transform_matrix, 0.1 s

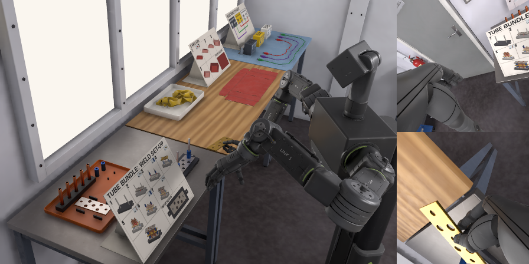R 332 -580 926, 86 -51 1, 1 -1 -100, 0, tips 10 32 104, 17 44 106, 1 42 105, -8 36 47, -18 35 43. L 493 165 1297, 0 0 -100, -100 0 0, 81, tips 13 10 103, 18 -89 104, 3 -90 105, -11 -90 102, -24 -88 86. Base. Camera 720 1102 2071, -13 -84 -53, -99 12 4
right matrix: -0.506 0.007 0.863 0.332 -0.863 -0.014 -0.506 -0.580 0.008 -1.000 0.013 0.926; gripper: 0.000; thumb: 0.010 0.032 0.104; index: 0.017 0.044 0.106; middle: 0.001 0.042 0.105; ring: -0.008 0.036 0.047; little: -0.018 0.035 0.043
left matrix: 0.000 -1.000 -0.002 0.493 -1.000 0.000 0.001 0.165 -0.001 0.002 -1.000 1.297; gripper: 0.081; thumb: 0.013 0.010 0.103; index: 0.018 -0.089 0.104; middle: 0.003 -0.090 0.105; ring: -0.011 -0.090 0.102; little: -0.024 -0.088 0.086
base: 0.000 0.000 0.000

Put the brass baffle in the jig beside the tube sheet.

right matrix: -0.463 0.026 0.886 0.356 -0.886 -0.041 -0.462 -0.575 0.024 -0.999 0.042 0.954; thumb: 0.009 0.053 0.094; index: 0.016 0.031 0.101; middle: 0.005 0.032 0.099; little: -0.018 0.036 0.043
left matrix: 0.000 -1.000 -0.003 0.493 -1.000 0.000 0.001 0.165 -0.001 0.003 -1.000 1.297
